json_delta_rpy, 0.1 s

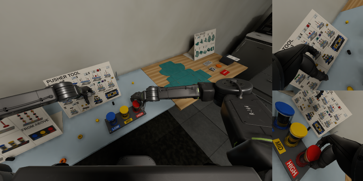R 468 -2 110, 3 0 -100, 65 76 2, 53, tips 13 6 105, 20 71 105, 5 71 106, -9 36 47, -18 35 43. L 465 295 185, 0 0 -100, -99 -17 0, 72, tips 12 3 104, 20 -81 105, 6 -81 106, -8 -34 55, -18 -33 50. Base. Head 0 50. Camera 131 1 652, 64 0 -77, 0 -100 0

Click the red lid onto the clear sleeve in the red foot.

{"right": {"position": {"x": 0.4, "y": 0.2, "z": 0.8}, "grip": 0.69, "thumb": {"thumb_x": 0.0, "thumb_y": -1.0, "thumb_z": 0.0}, "index": {"index_x": -0.3, "index_y": 1.0, "index_z": 0.0}, "middle": {"middle_x": 0.0, "middle_y": 0.9, "middle_z": 0.1}}}
